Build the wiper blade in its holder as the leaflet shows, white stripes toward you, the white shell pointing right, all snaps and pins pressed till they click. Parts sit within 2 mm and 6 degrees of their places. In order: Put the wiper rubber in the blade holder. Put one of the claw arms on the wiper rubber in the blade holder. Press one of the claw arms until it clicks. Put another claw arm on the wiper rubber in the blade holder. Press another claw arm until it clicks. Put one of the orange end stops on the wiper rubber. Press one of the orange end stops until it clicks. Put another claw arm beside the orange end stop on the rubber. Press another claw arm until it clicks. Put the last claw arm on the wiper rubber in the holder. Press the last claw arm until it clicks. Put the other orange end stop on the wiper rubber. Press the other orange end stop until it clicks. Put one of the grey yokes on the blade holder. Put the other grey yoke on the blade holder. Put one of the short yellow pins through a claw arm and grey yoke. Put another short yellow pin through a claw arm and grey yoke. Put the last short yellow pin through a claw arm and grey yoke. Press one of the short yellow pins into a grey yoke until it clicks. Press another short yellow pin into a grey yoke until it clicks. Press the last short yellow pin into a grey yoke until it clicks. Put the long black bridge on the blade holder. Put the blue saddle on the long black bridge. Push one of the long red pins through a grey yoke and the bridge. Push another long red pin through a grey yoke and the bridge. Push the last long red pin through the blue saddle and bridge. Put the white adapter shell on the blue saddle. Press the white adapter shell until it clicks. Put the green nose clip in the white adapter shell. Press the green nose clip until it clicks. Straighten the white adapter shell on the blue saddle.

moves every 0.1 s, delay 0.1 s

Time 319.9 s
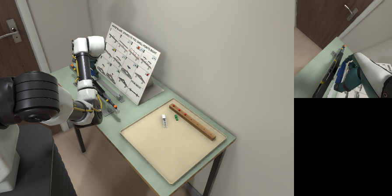C544 R429690499509599506434502575051t515503625i515592626m507545563r490543556l479540552e443667404

R497501500
R499500499
hold
hold
hold
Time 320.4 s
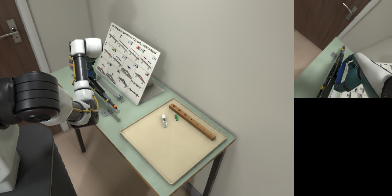C544 R427692499509599506436501577051t515503625i515592626m507545563r490543556l479540552e441667404

R499500497
R499503497499501501500
R500505497498501502500
R500504497
R500503498
hold
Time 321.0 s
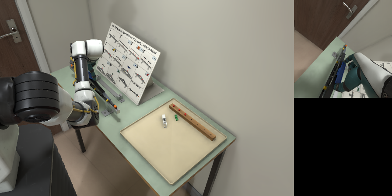C544 R427694498507600504437502577051t515503625i515592626m507545563r490543556l479540552e441668404

R499500499
hold
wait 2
R500499498501500500500
R500499498502500498500
R499499498504500496500
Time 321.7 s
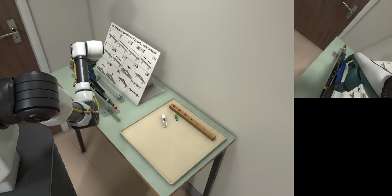C544 R427695498507600504437501577051t515503625i515592626m507545563r490543556l479540552e441668403

R498499498505500494500
R497499497506500493500
R497499497507500492500
R497500496507500492500
R497501497505500493500
